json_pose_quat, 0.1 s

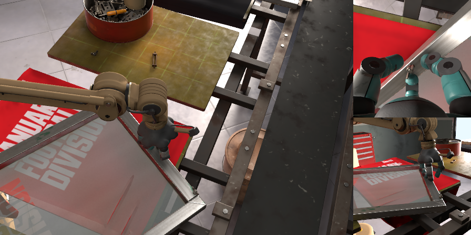R 778 -322 53, 10 -5 -99, -89 -45 -6, 32, tips 0 -26 120, 22 13 120, -23 14 120. Camera 542 -850 1001, 27 52 -81, 92 -39 6
{"arm": {"position": [0.778, -0.322, 0.053], "rotation": [0.005, -0.851, 0.523, -0.054], "gripper": 0.032, "thumb": [0.000, -0.026, 0.120], "index": [0.022, 0.013, 0.120], "middle": [-0.023, 0.014, 0.120]}}

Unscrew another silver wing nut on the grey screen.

{"arm": {"position": [0.777, -0.321, 0.053], "rotation": [0.005, -0.849, 0.526, -0.053], "gripper": 0.018, "thumb": [0.000, -0.020, 0.120], "index": [0.017, 0.009, 0.122], "middle": [-0.016, 0.009, 0.122]}}
